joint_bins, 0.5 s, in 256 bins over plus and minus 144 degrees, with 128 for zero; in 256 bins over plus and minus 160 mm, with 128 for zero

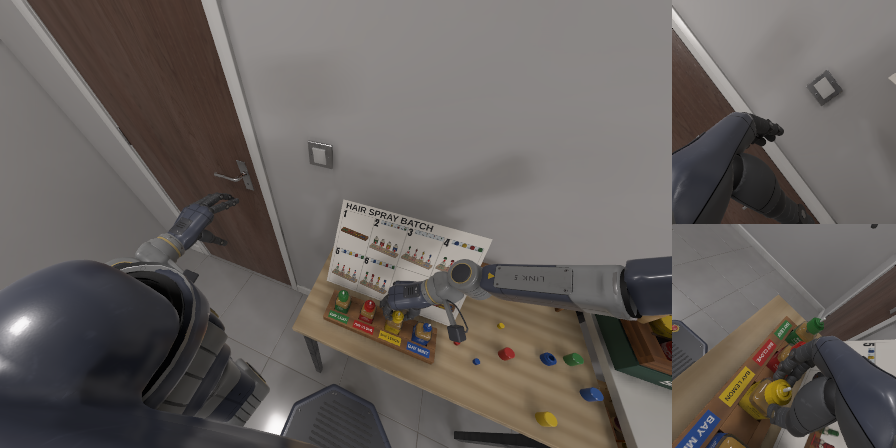R joints 20 96 -138 92 -24 23 94, 381 -36 102, -2 -4 -100, -18 98 -4, 24, tips 15 25 124, 24 65 125, 6 64 125, -10 40 66, -21 39 60. L joints 95 6 -18 114 78 -81 -58, 365 453 292, 71 1 -71, -71 -1 -71, 96, tips 15 12 123, 21 -106 124, 4 -106 125, -13 -107 122, -28 -104 102. Torso joints 731. Base. Camera 106 32 730, 62 26 -74, 39 -92 0

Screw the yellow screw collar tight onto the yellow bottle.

126 127 127 144 162 78 138 14 131 152 118 126 115 124 127 116 122 128 128 124 128 129 124 128 128 128 128 128 128 128 255 128 128 128 128 128 128 128 128 128 128 128 128 128 128 128 129 128 128 128
